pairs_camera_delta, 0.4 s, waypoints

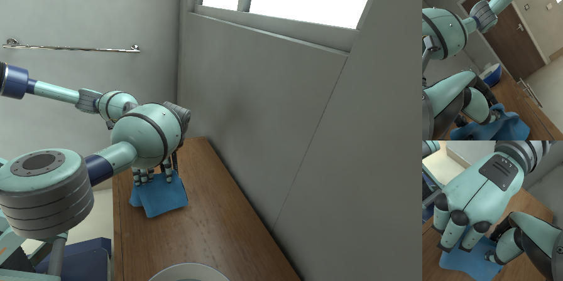R -135 114 668, 5 98 17, -38 -14 92, 10, tips 15 33 125, 21 58 126, 3 57 126, -13 50 121. L -209 115 626, 5 98 18, -38 -15 91, 10, tips 14 -33 125, 21 -58 126, 4 -58 125, -13 -53 122. Camera 548, 11 -84 -53

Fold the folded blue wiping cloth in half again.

R: position x=-10 y=+12 z=+29 rotation rx=+15.8 ry=-1.9 rz=+6.4 grip=-10 thumb thumb_x=+0 thumb_y=+5 thumb_z=-1 index index_x=+0 index_y=-3 index_z=-1 middle middle_x=+0 middle_y=-1 middle_z=+0 | L: position x=-11 y=+11 z=+31 rotation rx=+15.8 ry=-2.0 rz=+6.3 grip=-3 thumb thumb_x=+1 thumb_y=-2 thumb_z=-1 index index_x=+0 index_y=+1 index_z=+0 middle middle_x=+0 middle_y=+0 middle_z=+0 ring ring_x=+0 ring_y=+1 ring_z=+0
